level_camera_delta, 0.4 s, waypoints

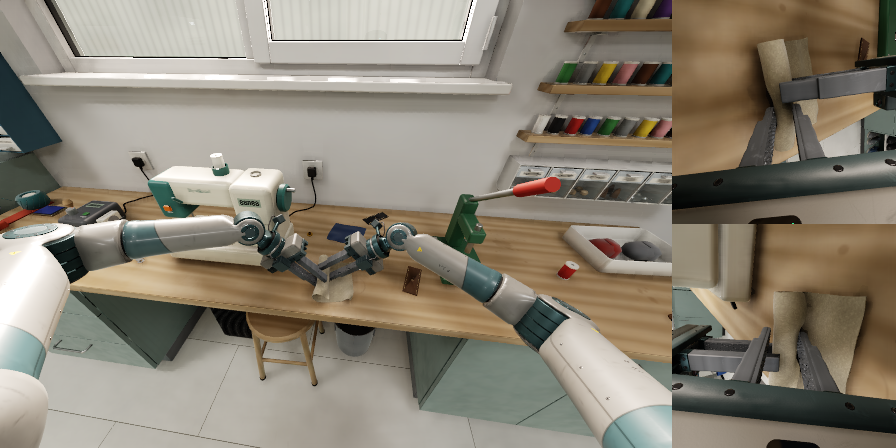R -30 555 486, -79 61 7, 61 79 -5, 39. L -51 552 454, 62 78 4, 78 -62 -7, 24. Base. Camera 588, 0 61 80, 100 0 0

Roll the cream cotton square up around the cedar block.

R501493534500500500515 L500501500500500500494 B500500500
